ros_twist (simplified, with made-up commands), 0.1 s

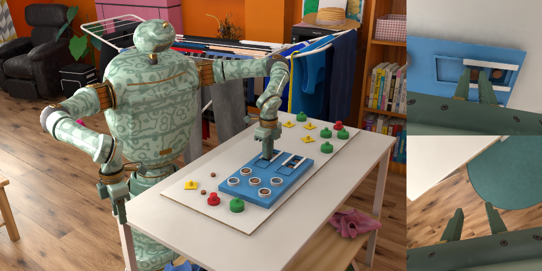R 643 -360 106, 0 0 -100, 100 -1 0, 41. L 528 265 52, 0 -1 -100, -27 96 0, 16. Base. Camera 1589 -588 786, -79 43 -43, 50 86 -6

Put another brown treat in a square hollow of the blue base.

right_twist: {linear: {x: 0.000, y: 0.000, z: 0.000}, angular: {x: 0.00, y: 0.00, z: 0.00}}
right_gripper: {position: 0.041}
left_twist: {linear: {x: -0.002, y: -0.001, z: -0.017}, angular: {x: 0.00, y: 0.00, z: 0.00}}
left_gripper: {position: 0.000}
cmd_vel: {linear: {x: 0.000, y: 0.000}, angular: {z: 0.00}}
